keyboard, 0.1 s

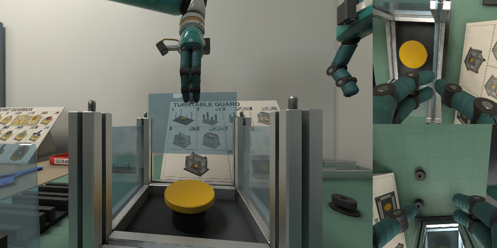R 303 -67 201, 1 100 -1, -10 0 -100, 43, tips 0 -30 145, 12 30 146, -12 30 147. L 12 -63 286, -1 100 -6, 10 6 99, 0, tips 0 8 145, 12 -8 146, -12 -8 146. Base. Head 6 0. Camera 173, 0 0 100, 100 0 0

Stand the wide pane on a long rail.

L> f3
